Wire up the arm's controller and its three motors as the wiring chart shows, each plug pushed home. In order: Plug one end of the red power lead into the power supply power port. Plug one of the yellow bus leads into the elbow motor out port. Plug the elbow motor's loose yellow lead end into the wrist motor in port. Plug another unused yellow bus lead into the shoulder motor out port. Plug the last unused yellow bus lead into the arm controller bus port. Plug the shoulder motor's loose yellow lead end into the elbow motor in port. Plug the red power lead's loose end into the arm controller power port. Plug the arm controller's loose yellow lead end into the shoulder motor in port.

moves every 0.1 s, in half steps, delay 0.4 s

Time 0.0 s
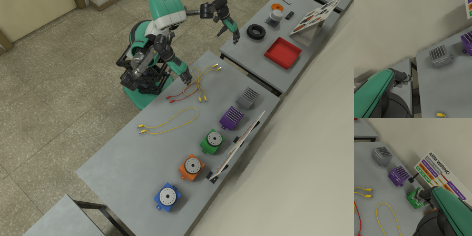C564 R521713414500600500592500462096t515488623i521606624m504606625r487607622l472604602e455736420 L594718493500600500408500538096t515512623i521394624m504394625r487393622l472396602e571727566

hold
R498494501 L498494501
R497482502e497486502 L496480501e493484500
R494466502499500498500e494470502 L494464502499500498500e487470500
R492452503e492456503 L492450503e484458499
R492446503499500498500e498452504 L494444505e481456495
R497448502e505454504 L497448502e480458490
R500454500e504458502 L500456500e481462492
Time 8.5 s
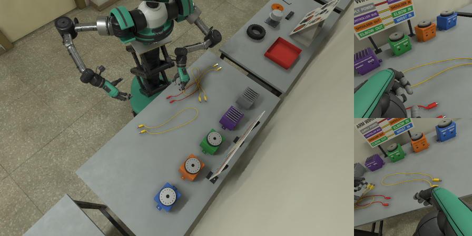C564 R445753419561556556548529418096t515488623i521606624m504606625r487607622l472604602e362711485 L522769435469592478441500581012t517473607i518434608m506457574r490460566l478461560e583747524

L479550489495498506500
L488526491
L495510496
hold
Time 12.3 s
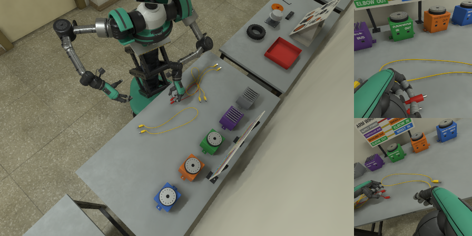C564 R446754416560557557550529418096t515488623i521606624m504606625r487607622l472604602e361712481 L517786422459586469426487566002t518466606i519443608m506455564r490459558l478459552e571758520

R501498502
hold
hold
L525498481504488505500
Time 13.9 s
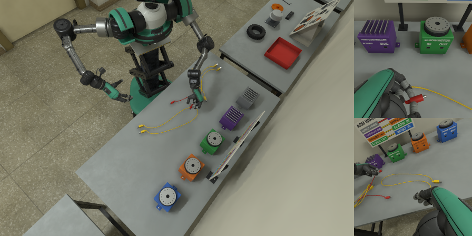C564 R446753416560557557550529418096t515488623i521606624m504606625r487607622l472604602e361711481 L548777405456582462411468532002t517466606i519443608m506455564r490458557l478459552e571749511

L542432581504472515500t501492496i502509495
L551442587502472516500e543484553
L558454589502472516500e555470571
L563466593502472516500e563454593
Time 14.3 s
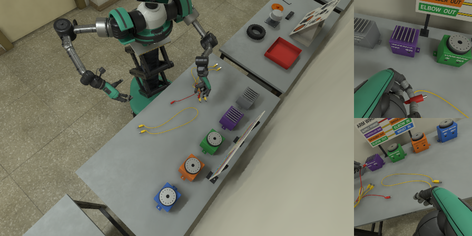C564 R446753416560557557550529418096t515488623i521606624m504606625r487607622l472604602e361711481 L556759416456578455411457514001t517466606i518443608m506455563r490457556l478458551e576747516

L567478594499472516500e555460604
L575494588499474516500e539480606
L581510579498474517500e522494601
L589530563498472517500
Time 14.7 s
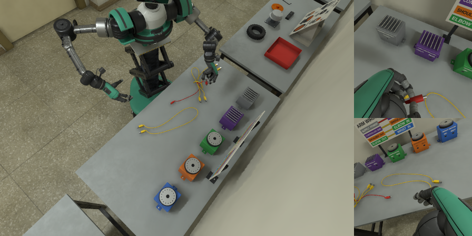C564 R446753416560557557550529418096t515488623i521606624m504606625r487607622l472604602e361712481 L565748431458574448414449498001t517466606i519444608m506455563r490457556l478458551e585743527

L591546549497472515500t501495498i501506497m500499499
L592562531497472515500t501497499i500504498
L589568517495472514500m500500501
L586576510495472514500t501496498l501501501e487522533
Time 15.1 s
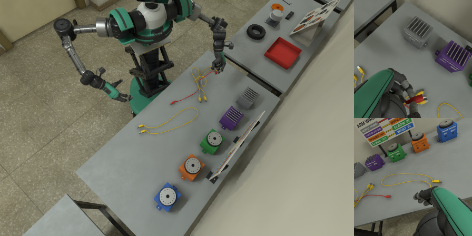C564 R446753417560557557550529418096t515488623i521606624m504606625r487607622l472604602e361712481 L581744450461568438423439480001t517466606i519444608m506455563r490457556l478458551e594738547

L580582506495472514500i501505497m500500501e487524525
L574588501493472513500t500494497i501506496m500500499
L568592493491470512500t500493497i501507496l500500499
L557594482491470512500t501492496
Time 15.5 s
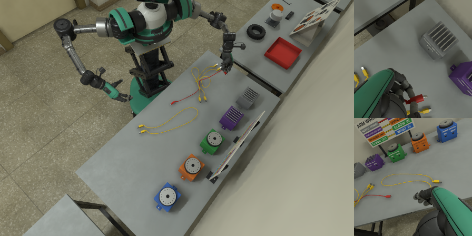C564 R446753417560557557550529418096t515488623i521606624m504606625r487607622l472604602e361712481 L600755457467562429436430469002t518466607i519444608m506455563r490457556l478458551e593739561

L545594473491470512500i502508496
L540582467490470510500
L539562465490472510500
L536542468492480506500i501508495
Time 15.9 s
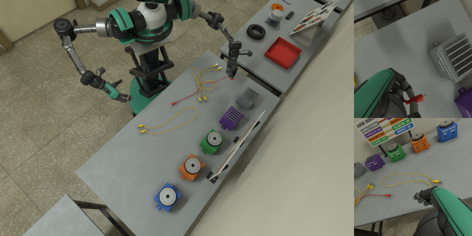C564 R446753416560557557550529418096t515488623i521606624m504606625r487607622l472604602e361712481 L616772457476556421450423461002t517466606i519444608m506455563r490457556l478459551e591745565

L529528472495490504500
L518514484
L507504492
Lt500495498i500506497
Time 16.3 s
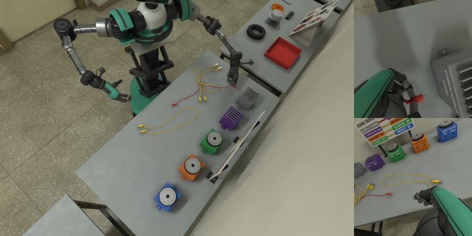C564 R446753416560557557550529418096t515488623i521606624m504606625r487607622l472604602e361712481 L625789451488549414465417457002t518466606i520444608m506455563r490457556l478459551e587752559

Lt500497499i500504498
Lm500500501l500500501
hold
L502498499501500502500t501495497i501505497
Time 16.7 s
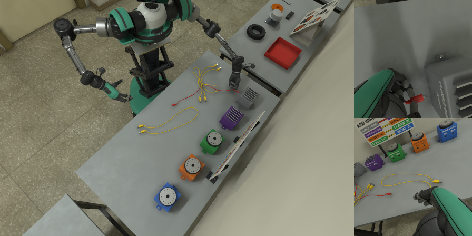C564 R446753416560557557550529418096t515488623i521606624m504606625r487607622l472604602e361712481 L630792447491547412468415458001t518466606i519444608m506455563r490457556l478459551e586753554

L504496495506506508500
L507496490509508511500m500500499l501500500
L510496487506506508500
L511498489
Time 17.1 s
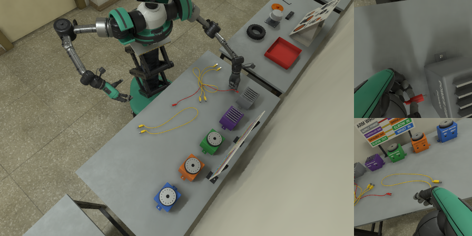C564 R446753416560557557550529418096t515488623i521606624m504606625r487607622l472604602e361712481 L630792447491547412468415458002t517466607i519444608m506455563r490457556l478459551e586753553

L513498490
L511500491
L511498491
L511498491
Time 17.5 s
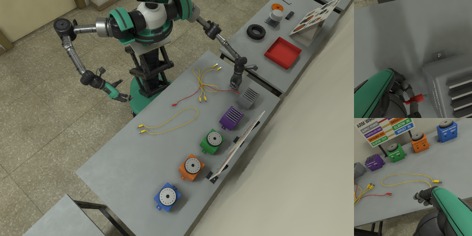C564 R446753416560557557550529418096t515488623i521606624m504606625r487607622l472604602e361712481 L631792445485550415471415455002t518466606i519444608m507455563r490457556l478459551e587752548

Lt500495498i501507497
Lt501493497i501508496
Li502509495
Lt502491496i502510494
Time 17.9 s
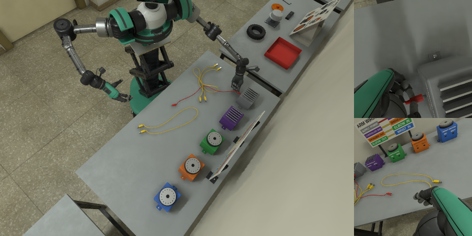C564 R446753417560557557550529418096t515488623i521606624m504606625r487607622l472604602e361712481 L633792444485550415471415455001t517466606i519443608m507455563r490457556l478459551e587751545

Lt502489495i502512493
L506498495t503488494
L510498493501500502500i501514492
L511492489t503487494
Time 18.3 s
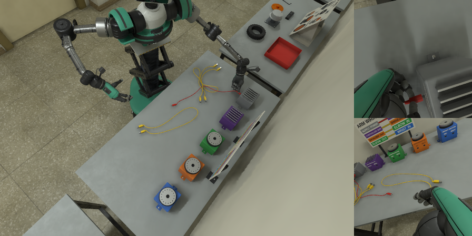C564 R446753417560557557550529418096t515488623i521606624m504606625r487607622l472604602e361712481 L633792443485550415471415455001t517465606i518443608m507455563r490457556l478459551e587751544

L510492487i496514491
L509496488500500500500
L510498490
L510498493
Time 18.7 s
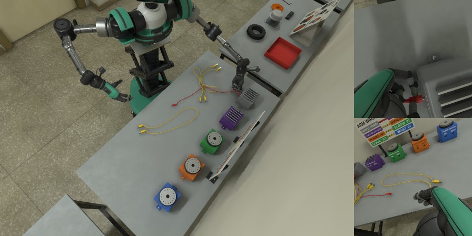C564 R446753417560557557550529418096t515488623i521606624m504606625r487607622l472604602e361712481 L634793443485551415472416454001t515465606i526444609m507455563r490457556l478459551e587751543

Lt506488494i503513492
hold
hold
hold
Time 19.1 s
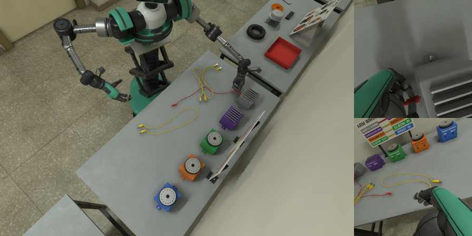C564 R446753417560557557550529418096t515488623i521606624m504606625r487607622l472604602e361712481 L635792442485551415472416454001t514465606i518443608m507455563r490457556l478459551e587750541

L502500499t504492497i502508495
L498500501t500499499i500502499
L498500501t500501500i500499500
L500498503t499502500i499499500
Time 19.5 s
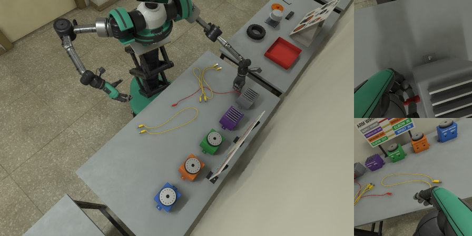C564 R446753417560557557550529418096t515488623i521606624m504606625r487607622l472604602e361712481 L635792442485551415472416454001t515465605i518444608m507455563r490457556l478459551e587750540

L503492518t500503500i500498500
L510484535t500503500i500498500
L515470552t500507500i499492499m500501503r500501502l500501501
L512460559t501504500m500501506r500502504l501503503
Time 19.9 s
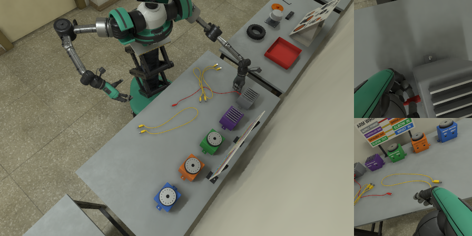C564 R446753416560557557550529418096t515488623i521606624m504606625r487607622l472604602e361712481 L635792442485551415472416454002t515465606i518443608m507455563r490457556l478459551e587750541

L499450561t502502501m500500507r500502507l501502505e516482563
L485448557t502500501m500500506e513480566
L479450549m500500506l500500502e509480558
L479458539501502502500r500500502l500500502
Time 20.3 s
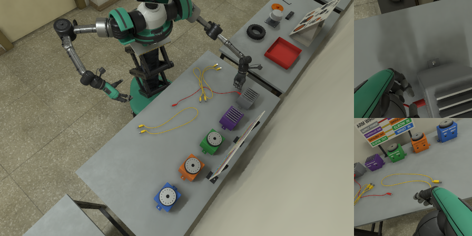C564 R446753416560557557550529418096t515488623i521606624m504606625r487607622l472604602e361712481 L636789448485551415472416454008t515470606i518439608m507455563r490457557l478459551e588749547

L487474523r500500502
hold
Ll501500502
L500500500r500501501
